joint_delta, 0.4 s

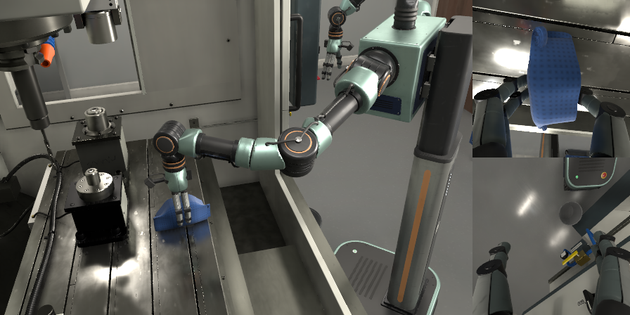R joints -23 136 122 -61 47 120, 410 -361 999, 0 0 -100, 0 100 0, 126, tips 0 -75 146, 12 74 147, -12 74 147. L joints 16 71 69 -114 98 -60, 415 676 940, 0 0 -100, 77 -64 -1, 61, tips 0 39 146, 12 -41 146, -12 -37 147. Torso joints 690. Camera -271 1345 1693, 50 -69 -53, -83 -56 -5

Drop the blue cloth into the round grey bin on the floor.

L509506507503513505493t500492500i500499500m500500500
